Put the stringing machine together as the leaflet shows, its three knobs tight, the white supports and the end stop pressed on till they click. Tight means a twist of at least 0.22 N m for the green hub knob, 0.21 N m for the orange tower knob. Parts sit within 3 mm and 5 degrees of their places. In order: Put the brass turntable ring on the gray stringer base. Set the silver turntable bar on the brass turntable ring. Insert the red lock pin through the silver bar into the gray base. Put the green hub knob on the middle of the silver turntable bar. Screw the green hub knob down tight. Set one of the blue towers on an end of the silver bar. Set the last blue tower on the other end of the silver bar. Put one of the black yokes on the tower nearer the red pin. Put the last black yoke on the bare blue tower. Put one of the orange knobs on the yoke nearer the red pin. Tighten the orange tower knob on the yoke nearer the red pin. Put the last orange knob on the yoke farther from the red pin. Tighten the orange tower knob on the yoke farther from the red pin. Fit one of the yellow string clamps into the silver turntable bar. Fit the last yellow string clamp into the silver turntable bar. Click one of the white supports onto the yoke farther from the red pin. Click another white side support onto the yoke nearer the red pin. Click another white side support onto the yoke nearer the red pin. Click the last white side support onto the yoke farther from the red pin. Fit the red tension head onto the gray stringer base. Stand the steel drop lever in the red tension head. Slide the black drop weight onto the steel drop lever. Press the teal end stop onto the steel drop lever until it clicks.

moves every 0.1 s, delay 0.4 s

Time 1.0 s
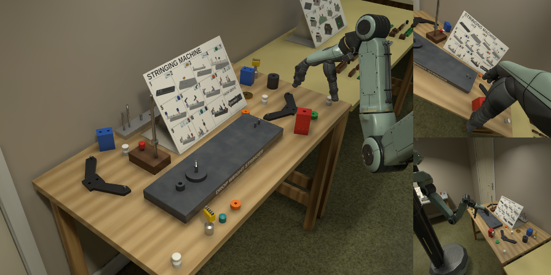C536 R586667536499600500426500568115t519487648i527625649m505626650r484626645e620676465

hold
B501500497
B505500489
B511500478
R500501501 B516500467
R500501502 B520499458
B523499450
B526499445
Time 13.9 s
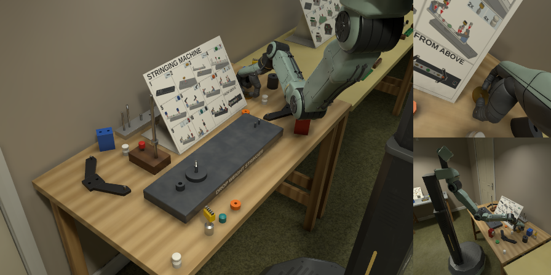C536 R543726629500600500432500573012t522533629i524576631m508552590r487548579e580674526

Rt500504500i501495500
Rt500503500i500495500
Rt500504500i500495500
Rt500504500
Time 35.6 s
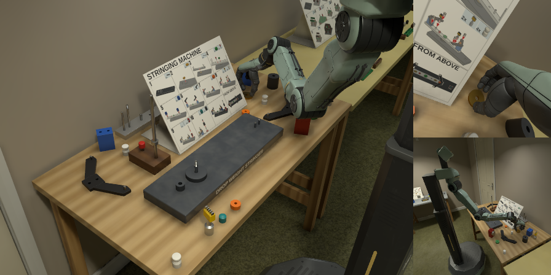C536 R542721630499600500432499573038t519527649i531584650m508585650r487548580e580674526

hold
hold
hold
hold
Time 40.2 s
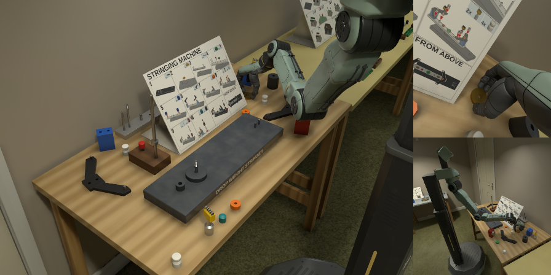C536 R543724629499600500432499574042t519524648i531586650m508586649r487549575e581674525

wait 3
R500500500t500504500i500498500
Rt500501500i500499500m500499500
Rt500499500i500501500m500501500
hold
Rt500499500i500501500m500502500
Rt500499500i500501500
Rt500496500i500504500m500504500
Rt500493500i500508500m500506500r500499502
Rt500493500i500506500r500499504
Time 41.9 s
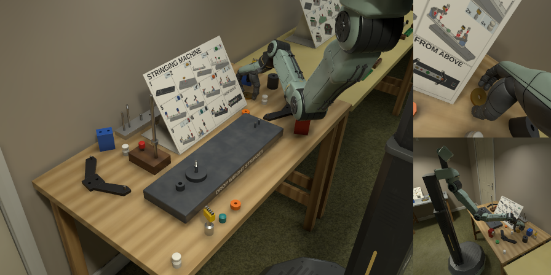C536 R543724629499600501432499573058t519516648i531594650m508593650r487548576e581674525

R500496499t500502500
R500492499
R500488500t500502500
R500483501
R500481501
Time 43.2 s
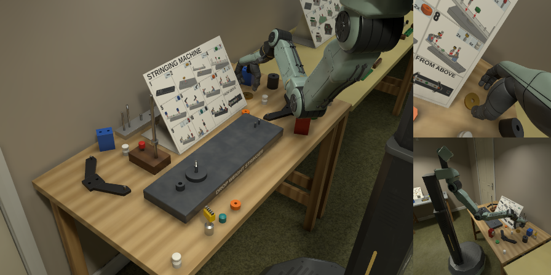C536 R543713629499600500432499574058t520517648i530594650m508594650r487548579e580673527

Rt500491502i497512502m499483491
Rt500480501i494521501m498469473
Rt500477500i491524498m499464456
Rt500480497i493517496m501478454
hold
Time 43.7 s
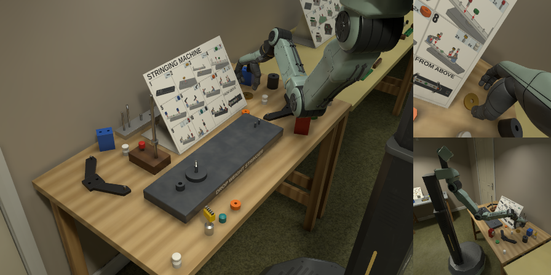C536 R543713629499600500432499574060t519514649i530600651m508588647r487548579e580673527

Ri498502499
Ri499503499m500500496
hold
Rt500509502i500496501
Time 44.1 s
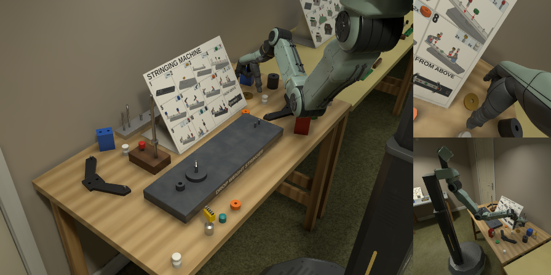C536 R543713629499600500432499574079t519488648i521622649m507552593r487548579e580673527

R500501500t500512501i500491501
R500502500t500514501i500490501
R500503500t500511500i500491500
R500505500t500510500i500491500
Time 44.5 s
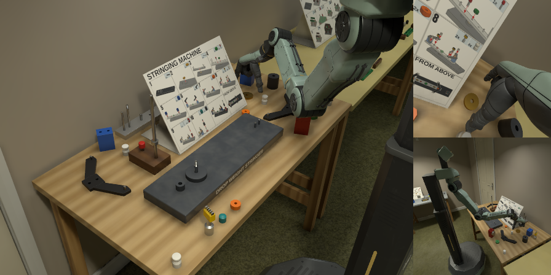C536 R543713629499600500432499574082t519487647i520624649m508552590r487548579e580673527

R500506500t500509498i500490500
R500506500t500510492i499490494
R500507500t501511484i500490488
R500507499t502508485i501493489
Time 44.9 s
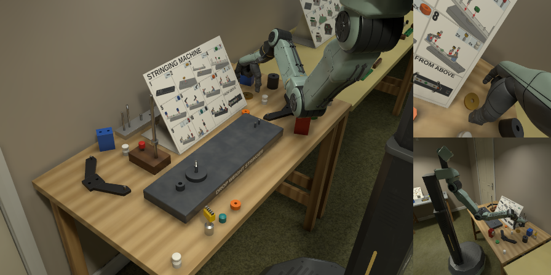C536 R543714629499600500432499573056t520506649i520609650m507552589r487548579e580673527

R500507499t501504491i501496492
R500508500t498501497i501497493
R500508500t499500499
R500507500t501500500i500499498
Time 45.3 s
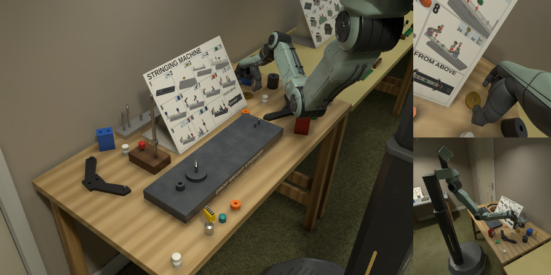C536 R543717629499600500432499573035t521519637i520595641m507552589r487548579e580673527

R500507499
R500506500
R500504500
R500503500
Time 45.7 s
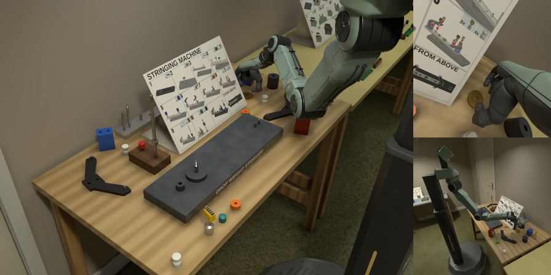C536 R543720629499600500432499574031t520521631i521591633m507552589r487548579e580674526

hold
hold
hold
R500501500
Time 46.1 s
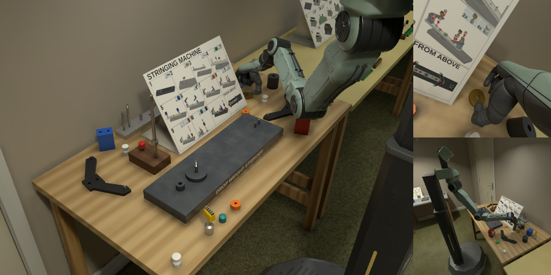C536 R543722629499600500432499574031t522521631i521591633m507552589r487548579e580674526

hold
R501502500
R501503500
R500504499500499499500
R500504499
R500503500500500500500
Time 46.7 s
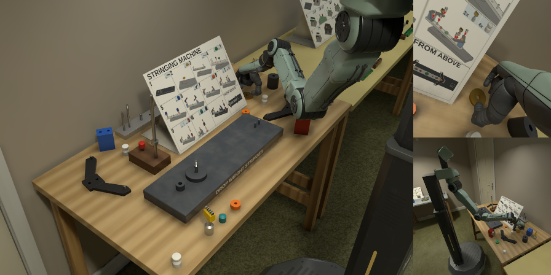C536 R543723629499600500432499573031t522521631i521591633m507552589r487548579e581674526

hold
hold
hold
R500501500
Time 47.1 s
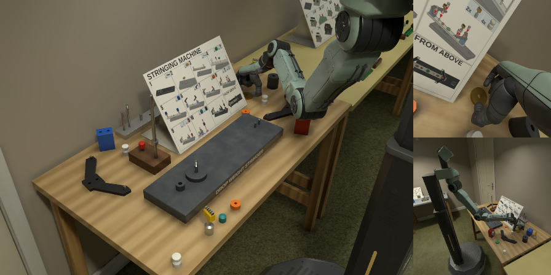C536 R543725629500600500431500573031t522521631i521591633m507552589r487548579e581674526

R500502500
R500502500
R500502499
R500502499
R500503500
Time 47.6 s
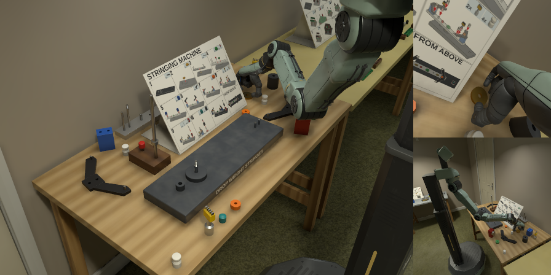C536 R543726629499600500432500573031t522521631i521591633m507552589r487548579e581674526

hold
R501502500
R501502500
R500503500
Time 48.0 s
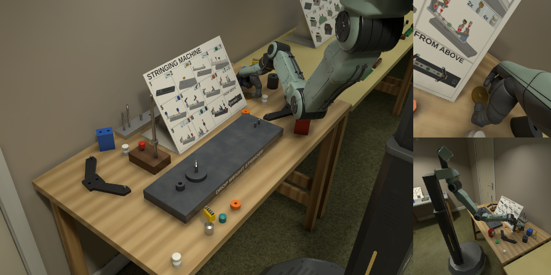C536 R543726629499600500432500573031t522521631i521591633m507552589r487548579e581674526

R500502500
R500502500
R500502500
R500502500
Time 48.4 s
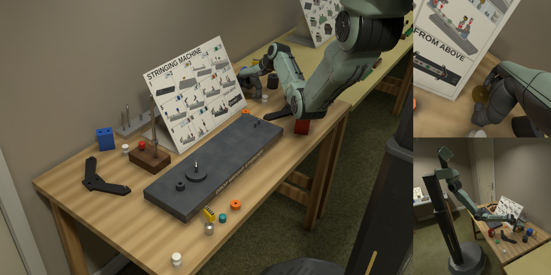C536 R543728629499600500432500573031t522521631i521591633m507552589r487548579e581674526

R500502500
R500503500
R500504499i500501500
R500500500
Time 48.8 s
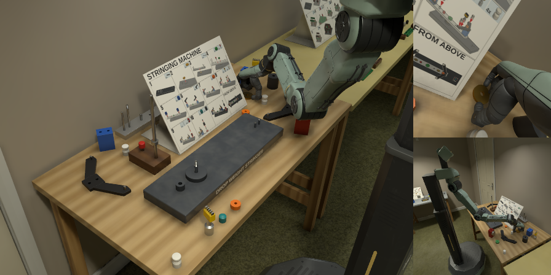C536 R543729629499600500432500573031t522521631i521591633m507552589r487548579e581674526

hold
hold
hold
hold
hold
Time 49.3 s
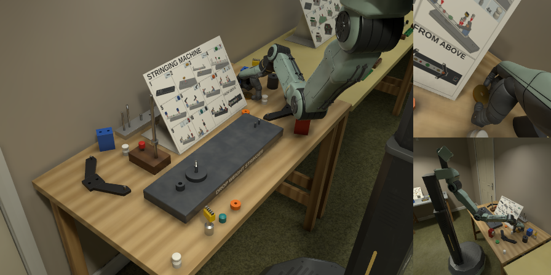C536 R543729629499600500432499573031t522521631i521591632m507552589r487548579e581674526

hold
R500501500i500500501
hold
R500502499
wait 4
Rt501503498i501497498
Rt501505498i501495498
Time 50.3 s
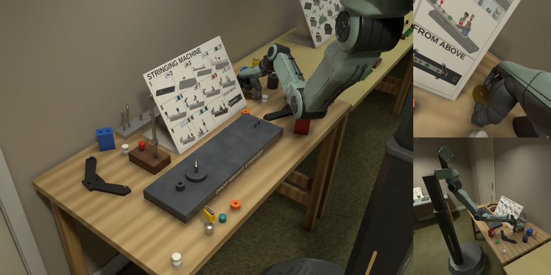C536 R543729629499600500432499573031t522521631i521591633m507552589r487548579e581674526

hold
Rt499499501i499500500
R500501500t499501501i500498500m500500498r500500499
Rt500504500i501496499m501500496r500500496
Rt501506499i501495499
R500502500t501506498i501494498m500500496r500500496
Rt501506497m500500496r500500497
Rm500500496r500500497
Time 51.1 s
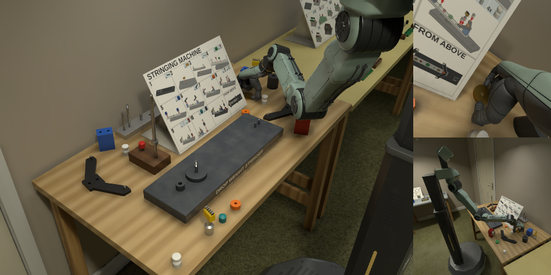C536 R543729629499600500432499573028t521523630i522589631m508553588r487548579e581674526

Rm500500496r500501497
Rm500500496r500501497
hold
R500502500m500501497r500501497
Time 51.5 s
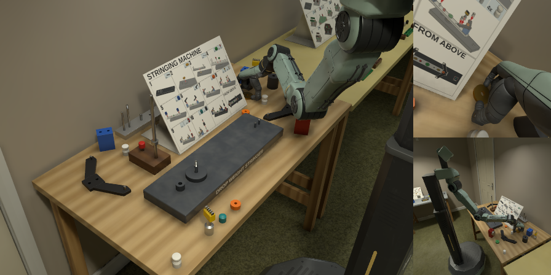C536 R543729629499600500432499573027t522524629i522588630m508553583r487548573e581674526

hold
hold
Rm500501499r500502499
hold
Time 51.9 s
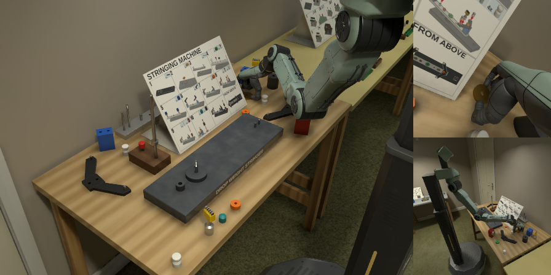C536 R543729629499600500432499573026t522525629i522588630m508553578r487549570e581674526

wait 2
R500500500
R500499500
R499498500
R499496500
R500493500t500506498i501493498
R500492500
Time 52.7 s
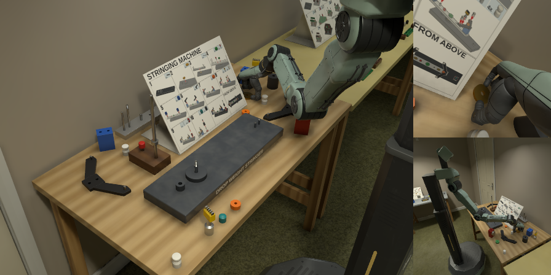C536 R543729629499600500432499573027t522525629i522588630m508555576r487552567e581674526

R500491501
R500490501
R500489500
R500489499
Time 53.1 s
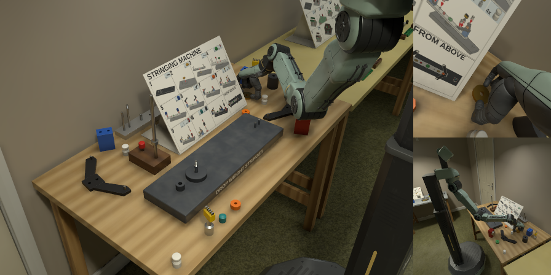C536 R543728629499600500432500573027t522525629i522588630m508554576r487552567e581674526

R500489499
R500489499
R499489500t500505499i500496499
R499490500t500503500i500497500
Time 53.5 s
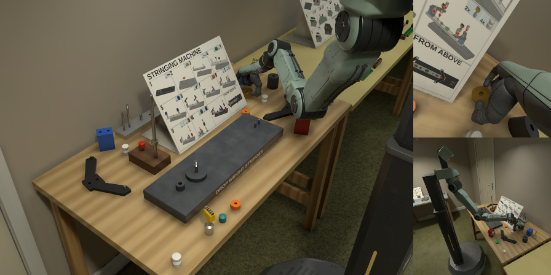C536 R543724629499600500432500573026t522525629i522588630m508554576r487552567e581674526

R500500500t500497502i500501502m500498514r500496512
Rt500499502i500499502
Rt500503501i500497501r500498509
Ri500495500
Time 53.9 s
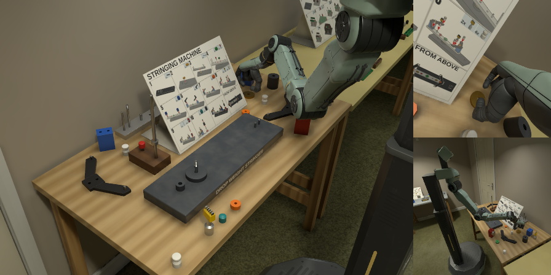C536 R543718629499600500432499573016t522532627i523581628m508554576r487552567e580674526

Rt500505500i501495500
Ri501495500
Ri501495500
R500501500t500495500i499507500
